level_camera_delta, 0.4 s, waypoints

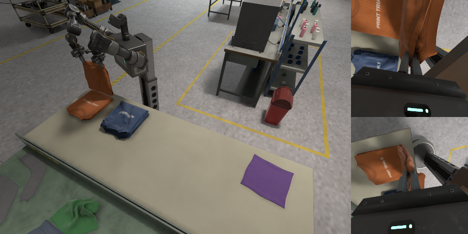R -798 843 1490, 12 99 9, 42 -13 90, 8. L -613 841 1399, 0 99 14, 44 -13 89, 7. Base. Camera 2016, 1 72 70, 100 -2 0

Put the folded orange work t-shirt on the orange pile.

R503528504504500497497 L502528504505500498499 B500500500
